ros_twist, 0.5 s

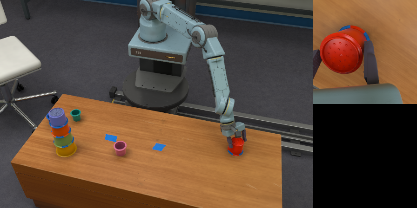R 573 517 440, 32 32 -89, 71 -71 0, 72. Base. Camera 1643 444 1582, -73 -19 -66, -26 97 0

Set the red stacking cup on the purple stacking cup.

twist: {linear: {x: 0.000, y: 0.000, z: -0.001}, angular: {x: 0.00, y: 0.00, z: 0.00}}
gripper: {position: 0.058}
cmd_vel: {linear: {x: 0.000, y: 0.000}, angular: {z: 0.000}}
